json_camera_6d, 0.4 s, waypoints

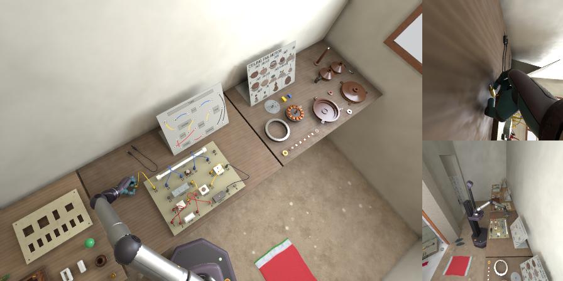R -422 262 1291, 60 33 73, 2 -92 40, 12, tips 17 28 106, 17 66 108, 6 44 74, -10 40 66, -21 39 60. Base. Camera 1323, 9 -40 -91
{"arm": {"position": [-0.422, 0.262, 1.291], "rotation": [-0.800, 0.230, 0.554, 0.015, -0.916, 0.402], "gripper": 0.012, "thumb": [0.017, 0.028, 0.106], "index": [0.017, 0.066, 0.108], "middle": [0.006, 0.044, 0.074], "ring": [-0.010, 0.040, 0.066], "little": [-0.021, 0.039, 0.060]}, "base": [0.000, 0.000, 0.000]}

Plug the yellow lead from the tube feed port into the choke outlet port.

{"arm": {"position": [-0.422, 0.263, 1.291], "rotation": [-0.800, 0.232, 0.553, 0.014, -0.915, 0.404], "gripper": 0.004, "thumb": [0.018, 0.032, 0.106], "index": [0.019, 0.058, 0.108], "middle": [0.007, 0.044, 0.074], "ring": [-0.010, 0.040, 0.065], "little": [-0.021, 0.039, 0.060]}, "base": [0.000, 0.000, 0.000]}
